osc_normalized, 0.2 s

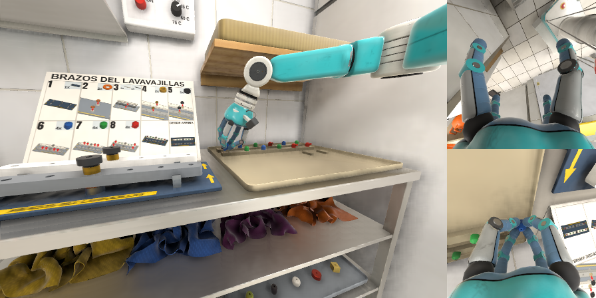R 529 -321 52, 39 17 -91, 80 42 42, 11, tips 0 -12 122, 12 0 123, 0 12 123, -12 0 123. L 295 340 127, -1 0 -100, 0 -100 0, 126, tips 0 73 123, 73 0 123, 0 -73 123, -73 0 123. Base. Head -34 12. Camera 154 -53 132, 81 -55 -20, -56 -83 0

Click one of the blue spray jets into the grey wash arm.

[-0.138, 0.218, 0.052, -0.058, -0.018, -0.009, 1.00, 0.000, 0.000, 0.000, 0.000, 0.000, 0.000, 0.000, 0.000, 0.000, 0.000, 0.000, 0.000, 0.000, 0.000, 0.000, 0.000, 0.000, 0.000, -1.00, 0.000, 0.000, 0.000, 0.000, 0.000, 0.000, 0.000, 0.000, 0.000, 0.000, 0.000, 0.000, 0.000, 0.000, 0.000, 0.000, 0.000]
